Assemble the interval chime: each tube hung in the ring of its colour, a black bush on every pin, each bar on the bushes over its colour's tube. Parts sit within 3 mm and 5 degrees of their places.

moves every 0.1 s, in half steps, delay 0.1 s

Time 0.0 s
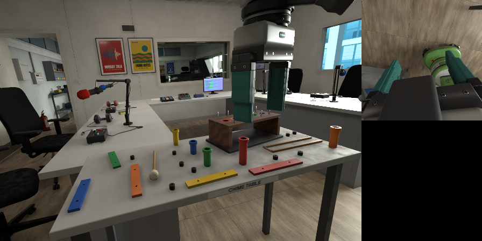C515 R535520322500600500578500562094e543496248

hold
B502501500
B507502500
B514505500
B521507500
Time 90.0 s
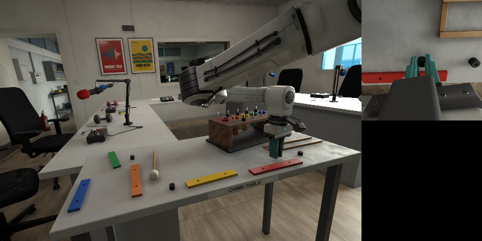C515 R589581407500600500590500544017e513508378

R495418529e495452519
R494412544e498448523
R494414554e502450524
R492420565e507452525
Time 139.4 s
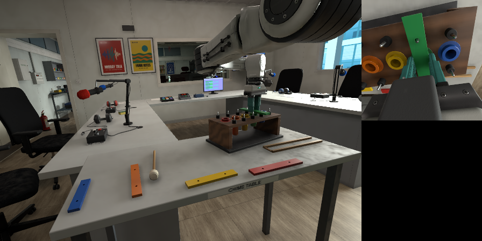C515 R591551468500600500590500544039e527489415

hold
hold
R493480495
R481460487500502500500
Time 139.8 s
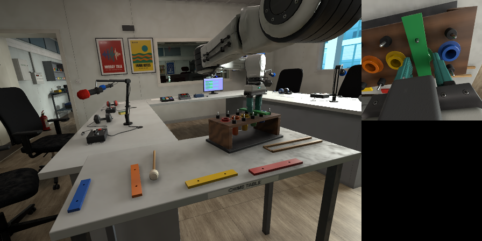C515 R590550467500600500590500544045e527489415

R455450474
R430454460500502500500e420472472
R413466449500502500500
R406482444
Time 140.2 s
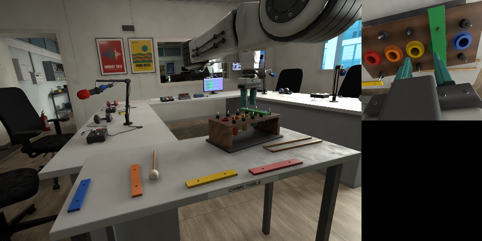C515 R576541459500600501590500543045e511484409

R404494442498502500500
R402502443498504500500e409500437
R402506443
R402508443498502500500
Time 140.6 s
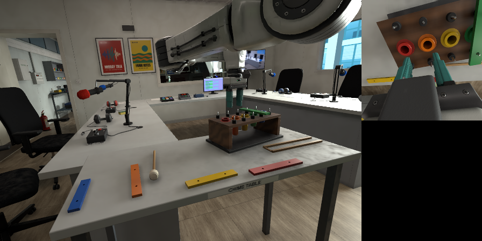C515 R555540447500600501591500541045e491484395

R404512442498502500500
R404512444500504500500e430504417
R404514444e435502412
R404516444498502500500e441504409
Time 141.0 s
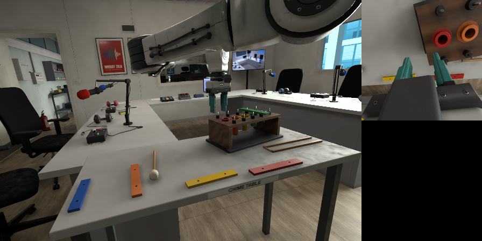C515 R535543435500600501592500539045e475486377

R404516444498502500500e449506408
R404514444e454506403
R404514442500502500500e462504401
R404516444500504500500
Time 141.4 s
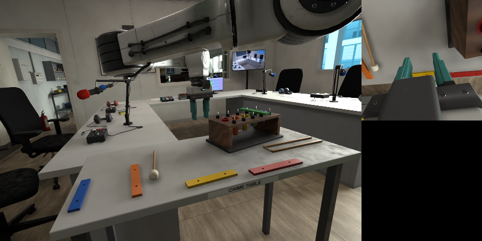C515 R514547422500600500593500538045e465488355

R404516444
R404516444498502500500
R404516444e488500411
R404516444500502502500e492494412
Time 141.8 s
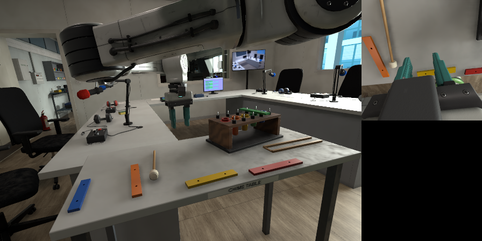C515 R493551410500600500593500536045e461489334

R404514444500502502500e497496415
R406514444500502500500e502502420
R404516444500502500500e505500426
R404516444500504500500e507498436
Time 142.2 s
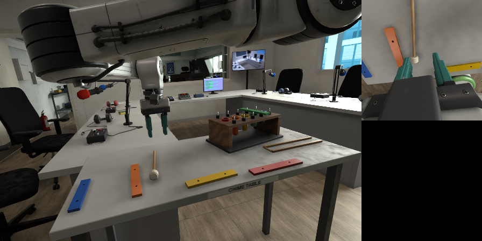C515 R472554398500600500594500534045e461489316

R405516446
R406518444500502502500
R406522444500502502500
R407524446e510506464
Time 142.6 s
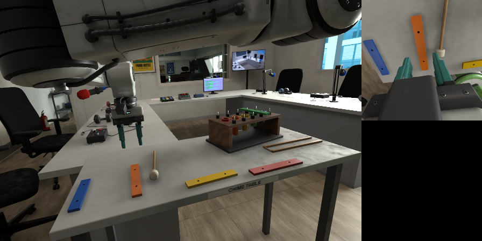C515 R452558386500600500595500532045e463490304

R407526446500502500500e507504474
R407528446e507508480
R409536448500502502500e506514487
R414542451498504502500
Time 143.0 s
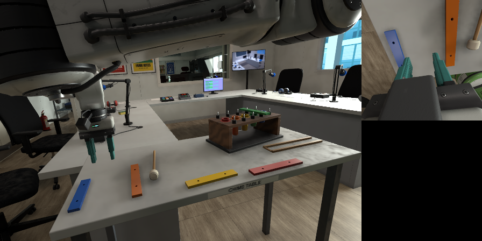C515 R434564375501600500595499531045e465492300

R429546458
R448548469
R468540481
R486530492
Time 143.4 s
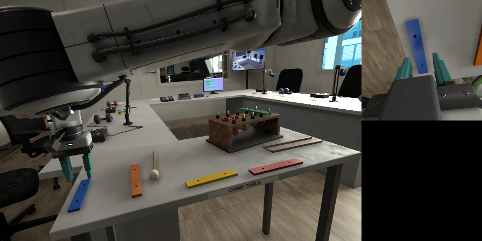C515 R419575367500600500596500529045e466498301

R496514499
R500504500
hold
hold
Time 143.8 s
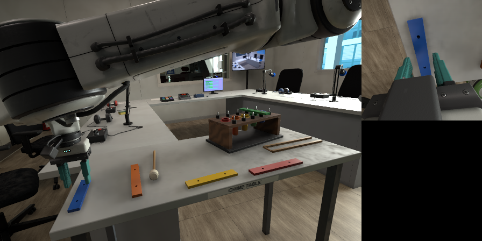C515 R419577366500600500596500529045e466499301

R500512500500502500500
R500526500
R500534500
R500532500500502500460e501512508
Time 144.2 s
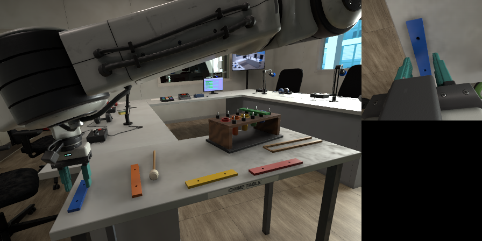C515 R419581366500600500596500528045e466502302

R500526500500502500460
R500516500500500500460
R500508500
R500502500500500500461
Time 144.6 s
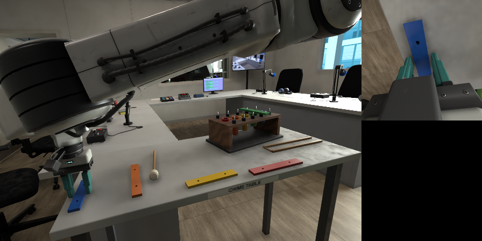C515 R419586366500600500596500528031e466503304

hold
hold
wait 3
R507478503
R518454509500498500500
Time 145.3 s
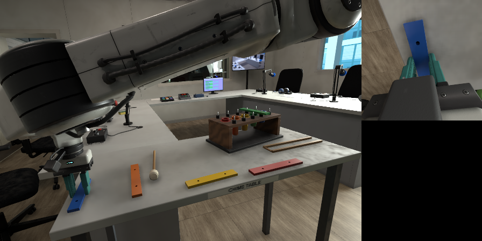C515 R419585367500600500596500528030e466503304

R538436521
R561432536500498500500e495460485
R580436546500498500500e493464495
R589448551e494476503
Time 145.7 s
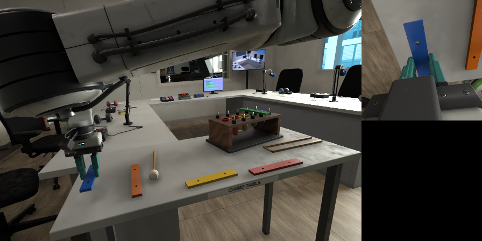C515 R431570374499600500596501529030e465495300

R593458554502498498500e492480514
R595462554500496498500
R598468555
R598472555500498500500
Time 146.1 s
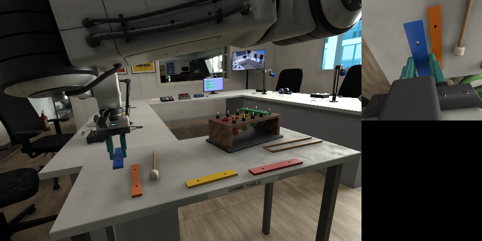C515 R449563384500600500595500531030e464492303

R598474555e490494545
R598476555500498498500e490494555
R598476555500496498500e491496563
R598478555e492496569
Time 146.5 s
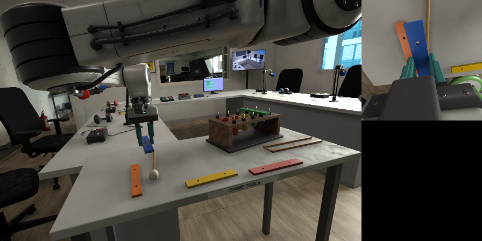C515 R470558396500600500594500533030e462491313

R598480555500498500500e496498576
R598480557e499498584
R598480557502498500500e504496587
R598480555
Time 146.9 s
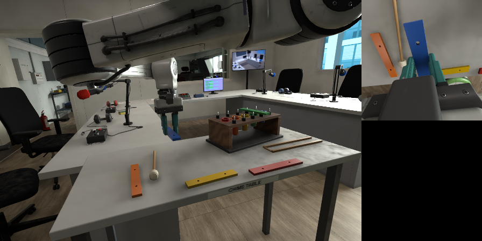C515 R491554408499600500594501534030e461491330

R598478555500498500500
R598480555500496498500
R598480555e529492600
R598480555500498500500
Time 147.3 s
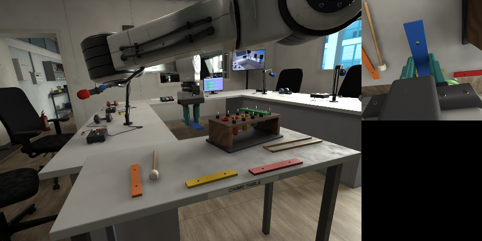C515 R515549422500600500593500537030e466490356

R598478555500498500500
R598480555
R596480556500498500500e556490595
R598480555e564486594
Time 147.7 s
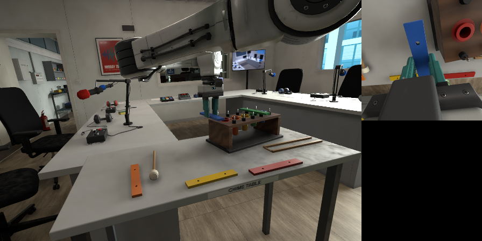C515 R533545433500600500593500538030e473489373

R598480555502498500500e569490587
R598480555502496500500e572486580
R598480555
R598480555502498500500
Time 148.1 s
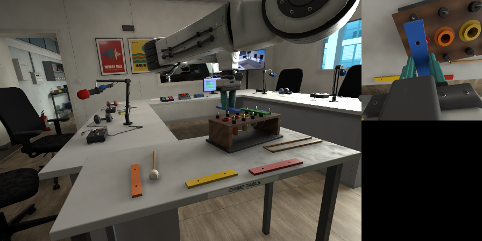C515 R557540447499600500592501540030e492486396

R598484555
R598486557500498500500e592484560
R598488557500496500500e600486555
R598492557e602492546
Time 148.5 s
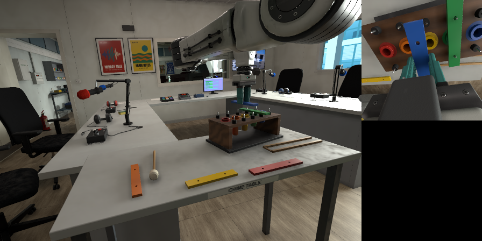C515 R576538458499600499591501542030e507484407

R598500555502498500500e607492541
R596508556502498500500e608494533
R582518548
R564528537502498500500
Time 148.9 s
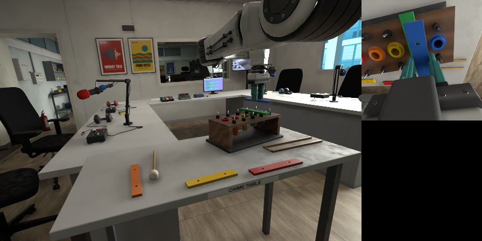C515 R599539471500600499590501543030e536482418

R537532524
R516526511
R503516504
hold
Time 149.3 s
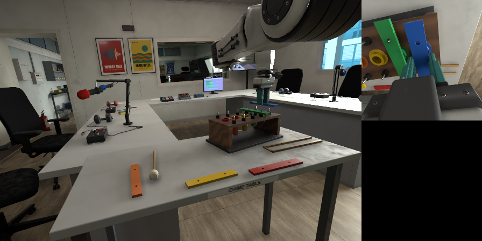C515 R604545474500600500590500544030e543485418

hold
hold
R498504500
R498510502
R500518502
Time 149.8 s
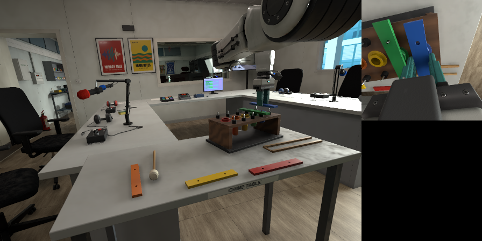C515 R604546474500600500590500544030e543486418

R500522500
R500522500
R500518500500500500515
R500512498
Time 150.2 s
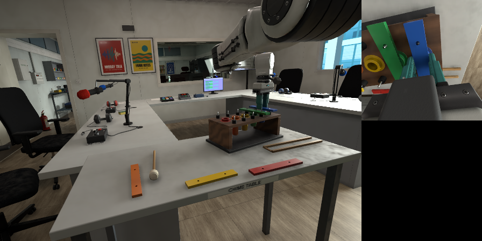C515 R604551474500600500590500544030e544489418

R500504500
R500500500
hold
hold
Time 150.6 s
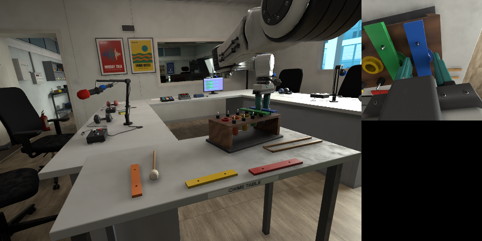C515 R604551474500600500590500544045e544489418

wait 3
R495480495500496500500
R487460484500490500500e471476499
R469452463500480500500
R450458440500472500500
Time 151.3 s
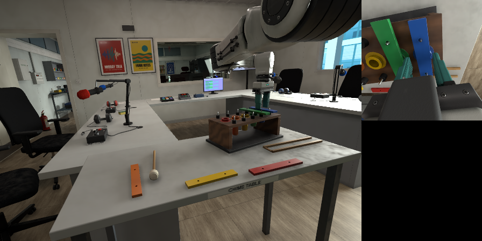C515 R602546472500600500587500549045e537486417

R438470426500470500500
R433484421498468500500e401502469
R430496417498468500500e402504463
R430502415498468500500e407510458
